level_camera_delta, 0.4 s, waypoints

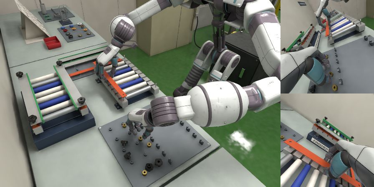R -171 617 852, -4 100 -1, -84 -4 -54, 20, tips 22 38 153, 33 78 154, 8 78 154. L 4 673 520, 0 100 0, 77 -1 -64, 22, tips 21 -37 153, 34 -79 154, 9 -79 154. Base. Camera 723, 0 66 76, 100 0 0

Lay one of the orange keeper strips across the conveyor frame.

R501506500501499499485t503528490i498486495m500486494 L500500500500500500499t500500500i500500500m499500500 B499500500
